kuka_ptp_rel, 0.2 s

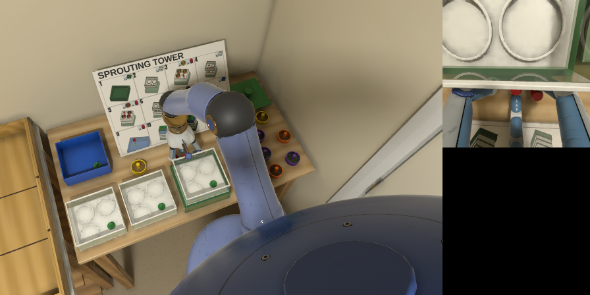R joints -5 37 4 103 -7 49 -43, 481 51 25, -16 -7 -98, 54 83 -15, 30, tips 0 -23 146, 19 11 147, -20 12 146. Torso joints 543. Base. Camera -35 242 1047, 42 -27 -86, -41 -91 9

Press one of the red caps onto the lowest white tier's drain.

GRIP(28.8)
SET_thumb({thumb_x 0.0, thumb_y 2.3, thumb_z 0.3})
SET_index({index_x -2.9, index_y -1.3, index_z 0.3})
SET_middle({middle_x 1.5, middle_y -0.3, middle_z 0.4})
